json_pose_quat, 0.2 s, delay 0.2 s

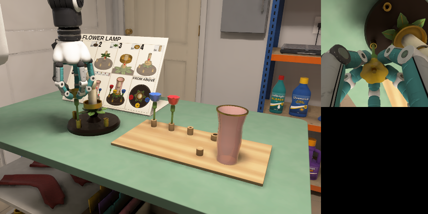R 563 166 129, 4 2 -100, 21 -98 -1, 25, tips 0 -21 146, 20 -7 145, 12 16 147, -12 16 146, -20 -7 146. Base. Camera -17 -339 338, 87 36 -33, 38 -92 1
{"arm": {"position": [0.563, 0.166, 0.129], "rotation": [0.010, -0.994, -0.106, -0.021], "gripper": 0.025, "thumb": [0.000, -0.021, 0.146], "index": [0.020, -0.007, 0.145], "middle": [0.012, 0.016, 0.147], "ring": [-0.012, 0.016, 0.146], "little": [-0.020, -0.007, 0.146]}, "base": [0.000, 0.000, 0.000]}

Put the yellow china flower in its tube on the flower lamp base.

{"arm": {"position": [0.563, 0.166, 0.118], "gripper": 0.011, "thumb": [0.000, -0.009, 0.140], "index": [0.006, -0.002, 0.138], "middle": [0.001, 0.003, 0.138], "ring": [-0.001, 0.003, 0.138], "little": [-0.004, -0.002, 0.138]}}
